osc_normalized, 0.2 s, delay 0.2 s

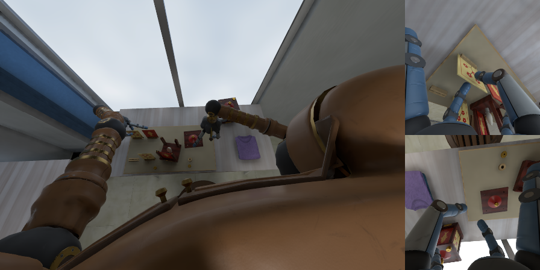R 469 -219 1010, 0 0 -100, 93 37 0, 42, tips 0 -31 179, 142 0 161, 0 31 179, -146 0 158. L 771 339 874, -6 -19 -98, 95 -31 0, 21, tips 0 20 179, 143 0 160, 0 -21 179, -143 0 160. Camera 96 -23 1846, 41 -15 -90, -35 -94 0

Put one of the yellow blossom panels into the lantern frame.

[0.000, 0.000, 0.000, 0.000, 0.000, 0.000, 0.57, 0.000, 0.000, 0.000, 0.000, 0.000, 0.000, 0.000, 0.000, 0.000, 0.000, 0.000, 0.000, 0.000, 0.000, 0.000, 0.000, 0.000, 0.000, 0.84, 0.000, -0.037, 0.000, -0.007, 0.000, 0.007, 0.000, 0.035, 0.000, 0.007, 0.000, 0.007]
